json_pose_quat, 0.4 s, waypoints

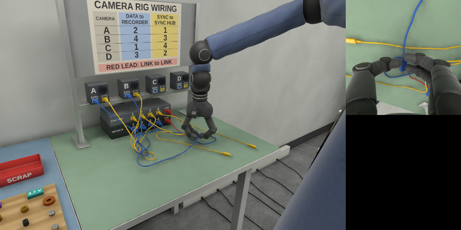R 744 -230 835, 4 -6 -100, 85 53 0, 5, tips 0 -15 158, 15 9 161, -15 16 161. Base. Camera 63 336 1296, 78 -50 -38, -53 -85 2
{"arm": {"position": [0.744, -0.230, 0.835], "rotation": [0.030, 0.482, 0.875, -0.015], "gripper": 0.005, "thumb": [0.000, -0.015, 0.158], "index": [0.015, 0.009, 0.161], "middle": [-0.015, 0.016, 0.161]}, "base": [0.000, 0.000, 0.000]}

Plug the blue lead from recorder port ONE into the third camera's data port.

{"arm": {"position": [0.740, -0.228, 0.835], "rotation": [0.030, 0.488, 0.872, -0.015], "gripper": 0.000, "thumb": [0.000, 0.000, 0.149], "index": [0.015, -0.006, 0.152], "middle": [-0.015, 0.001, 0.153]}}
